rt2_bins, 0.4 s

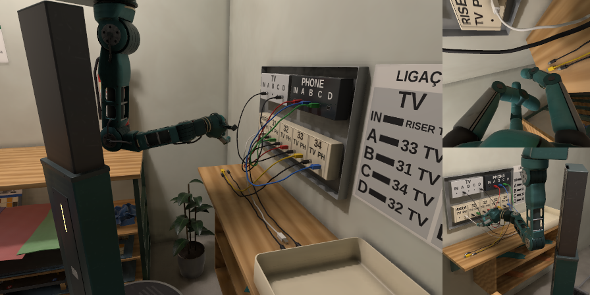R 428 -177 217, 87 12 -48, -48 42 -77, 27, tips 0 30 106, 16 9 153, -15 9 152. Base. Camera -421 -826 493, 75 60 -30, 63 -78 1

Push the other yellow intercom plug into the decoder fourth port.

0 160 173 76 57 155 158 208 128 128 128 128 128 128 128 128 128 128 128 128
